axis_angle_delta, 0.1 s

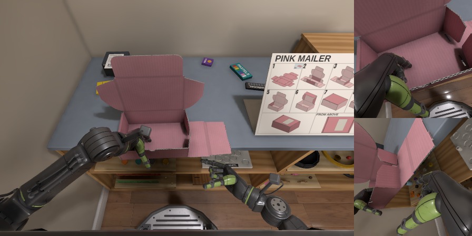R 276 -96 4, 10 99 6, 88 -6 -47, 72, tips 15 -12 123, 15 106 123, 6 44 74, -10 41 66, -21 39 59. L 344 100 27, -16 -37 -91, -97 -10 21, 70, tips 16 13 123, 15 -101 125, 6 -44 75, -10 -40 66, -21 -39 60. Base. Head 0 54. Camera 90 -1 571, 59 0 -81, 0 -100 0

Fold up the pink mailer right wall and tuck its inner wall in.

right position: 1.7 -0.2 0.8; rotation: 0.04 -0.08 1.00 0.5; thumb: 0.0 0.0 0.0; index: 0.0 0.0 0.0; middle: 0.0 0.0 0.0; ring: 0.0 0.0 0.0; little: 0.0 0.0 0.0
left position: -0.5 0.0 -1.0; rotation: 0.04 1.00 -0.02 3.1; gripper: 5.5; thumb: 0.0 0.0 0.0; index: -0.2 1.0 0.2; middle: 0.0 0.0 0.0; ring: 0.0 0.0 0.0; little: 0.1 0.0 0.0
base: 0.0 0.0 0.0
head: -0.2 -0.1
